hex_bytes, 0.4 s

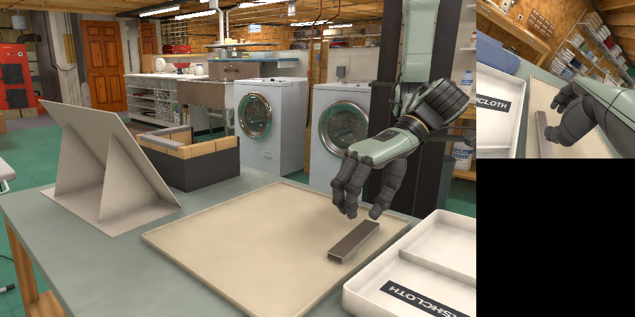R 228 278 600, -25 96 -9, -92 -26 -30, 41, tips 20 27 148, 30 86 150, 8 87 150, -13 48 80. Base. Camera 370, 0 28 96, 100 2 0

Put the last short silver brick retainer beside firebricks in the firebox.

7587B18719A36D3E8BA027FD78081980084B80E8008328118007F081D800800800
